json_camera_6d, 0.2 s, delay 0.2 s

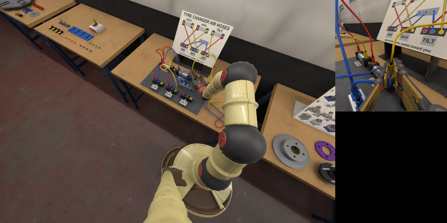R 211 -336 971, -25 -79 56, 96 -27 7, 12. Base. Camera 858, 0 -42 -91
{"arm": {"position": [0.211, -0.336, 0.971], "rotation": [-0.098, -0.559, -0.823, 0.962, -0.265, 0.066], "gripper": 0.012}, "base": [0.000, 0.000, 0.000]}

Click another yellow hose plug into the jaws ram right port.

{"arm": {"position": [0.206, -0.347, 0.984], "rotation": [-0.099, -0.561, -0.822, 0.962, -0.264, 0.064], "gripper": 0.000}, "base": [0.000, 0.000, 0.000]}
